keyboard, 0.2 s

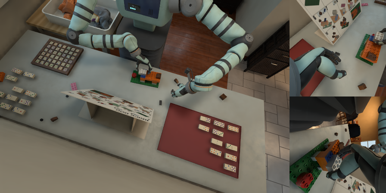R 38 770 501, -5 88 -47, 98 -4 -18, 58, tips 12 4 104, 17 74 105, 3 75 106. L 225 719 359, 0 77 64, 61 -51 61, 30, tips 13 -18 105, 18 -61 105, 3 -61 105. Base. Camera 1597, 6 92 39, 100 -6 0

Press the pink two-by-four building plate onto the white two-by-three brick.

R> a1 r15
